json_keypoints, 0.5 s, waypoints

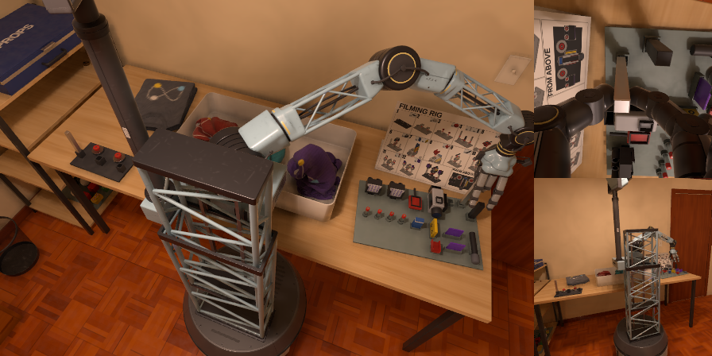R 484 -763 162, 0 0 -100, -99 -12 0, 10, tips 0 -20 175, 30 94 176, 0 14 177, -30 102 174. Base. Camera -507 -310 1181, 57 22 -79, 36 -93 0
{"arm": {"points": [483.9, -762.6, 282.0, 498.9, -760.7, 161.9, 468.8, -764.3, 162.0], "thumb": [0.0, -19.5, 174.7], "index": [30.3, 94.5, 176.2], "middle": [0.0, 14.0, 177.2], "ring": [-30.3, 101.8, 174.1]}, "base": [0.0, 0.0, 0.000]}

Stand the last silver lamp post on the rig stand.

{"arm": {"points": [485.2, -759.1, 406.6, 495.0, -757.8, 286.6, 475.1, -760.1, 286.6], "thumb": [0.0, -7.1, 169.8], "index": [30.3, 94.3, 176.2], "middle": [0.0, -6.0, 168.2], "ring": [-30.3, 108.2, 169.5]}, "base": [0.0, 0.1, 0.000]}
